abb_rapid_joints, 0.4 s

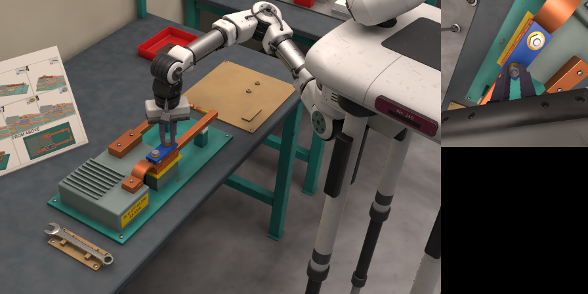R joints 21 108 -85 114 -71 87 127, 582 276 990, -1 1 -100, 55 84 0, 16. Torso joints 626. Base. Camera -383 1175 2044, 51 -59 -63, -73 -68 5
MoveAbsJ [20.6,107.8,-84.9,113.8,-71.4,87.0,126.6], vmax, fine, tool0;
g_MoveTo 16.2;
Set_torso [625.8];
Set_base [0.0,0.0,0.0];

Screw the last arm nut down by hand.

MoveAbsJ [20.7,108.0,-85.0,113.8,-71.3,86.7,127.9], vmax, fine, tool0;
g_MoveTo 31.2;
Set_base [0.1,0.0,0.0];
